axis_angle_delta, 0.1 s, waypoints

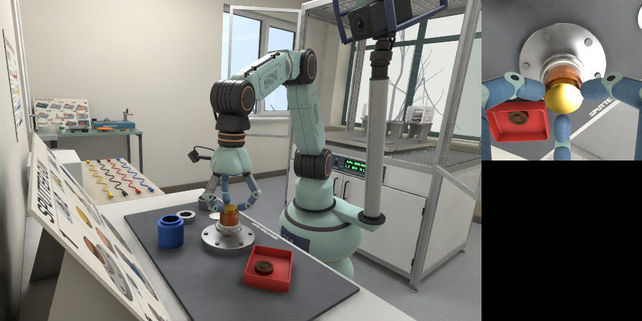R 457 157 95, -1 0 -100, -99 -12 1, 39, tips 0 -26 133, 24 14 133, -23 14 133. Base. Camera 811 653 351, -59 -77 -23, -80 60 5

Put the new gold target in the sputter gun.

position: 0.0 0.0 2.0; rotation: -0.03 0.04 -1.00 0.7; gripper: 4.5; thumb: 0.0 -0.5 0.1; index: 0.2 0.1 0.0; middle: -0.4 0.1 0.0
base: 0.0 0.0 0.0
